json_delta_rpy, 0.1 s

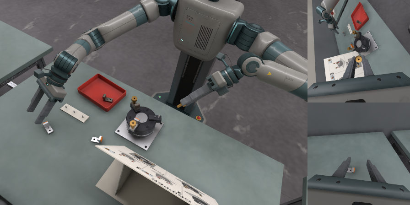R 874 -347 89, 66 -18 -73, -27 -96 -1, 64. L 547 149 225, 50 -52 -69, -71 20 -67, 24. Base. Camera 1063 237 805, -58 -25 -77, -52 84 12

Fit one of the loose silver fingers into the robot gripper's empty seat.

{"right": {"position": {"x": -5.4, "y": 4.8, "z": -4.2}, "rotation": {"roll": 0.1, "pitch": 1.1, "yaw": -0.6}}, "left": {"position": {"x": -0.2, "y": 0.3, "z": 0.1}, "grip": 0.00}}
